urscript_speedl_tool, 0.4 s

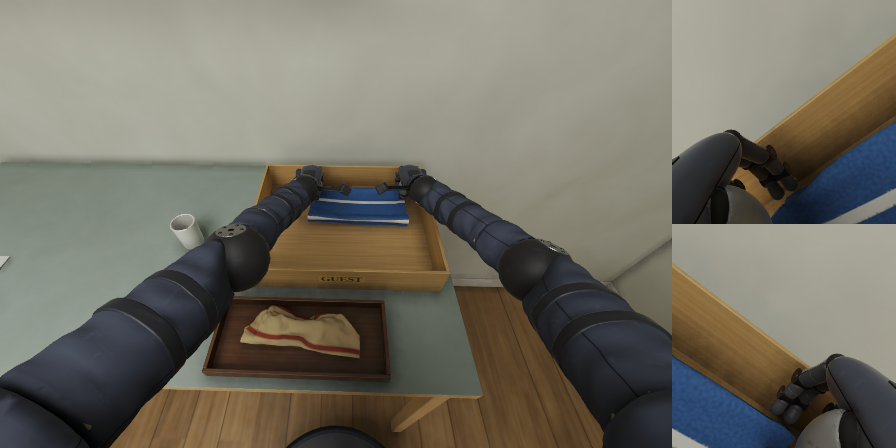R 203 608 678, 0 93 36, 3 -36 93, 27, tips 15 26 124, 24 67 125, 6 68 125, -10 40 65, -21 40 59. L -59 609 678, 1 93 36, -3 36 -93, 29, tips 15 -24 124, 24 -67 125, 6 -68 125, -10 -40 65, -21 -39 59. Base. Head 0 49. Camera 653, 0 75 66, 100 0 0

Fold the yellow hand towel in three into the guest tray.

speedl(in_tool([0.000, 0.002, 0.000, 0.00, 0.00, 0.00]), a=5) # right
rq_move(178) # right
set_thumb([0.000, 0.000, 0.000]) # right
set_index([0.000, 0.000, 0.000]) # right
set_middle([0.000, 0.000, 0.000]) # right
set_ring([0.000, 0.000, 0.000]) # right
set_little([-0.001, -0.003, 0.004]) # right
speedl(in_tool([-0.002, 0.001, 0.000, 0.00, 0.00, 0.00]), a=5) # left
rq_move(178) # left
set_thumb([0.000, 0.000, 0.000]) # left
set_index([0.000, 0.000, 0.000]) # left
set_middle([0.000, 0.000, 0.000]) # left
set_ring([0.000, 0.000, 0.000]) # left
set_little([0.000, 0.000, 0.000]) # left
set_base([0.000, 0.000, 0.000])
set_head([0.00, 0.00])
